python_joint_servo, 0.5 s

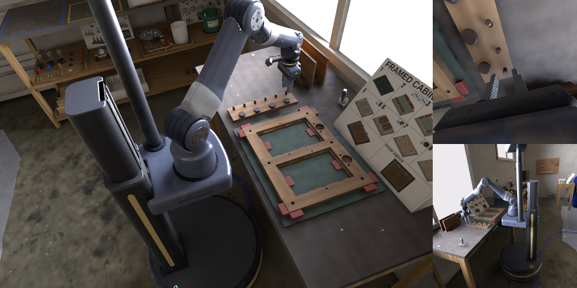R joints -28 55 66 0 59 28, 552 260 56, 0 0 -100, 1 100 0, 32. Torso joints 488. Base. Camera 5 -637 846, 14 66 -74, 94 -32 -10
arm.servo_j([-0.484, 0.958, 1.146, 0.003, 1.031, 0.495])
arm.gripper.move(0.032)
torso.move(0.488)
base.move(0.000, 0.000, 0.000)

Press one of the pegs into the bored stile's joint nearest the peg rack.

arm.servo_j([-0.485, 0.978, 1.148, 0.004, 1.010, 0.495])
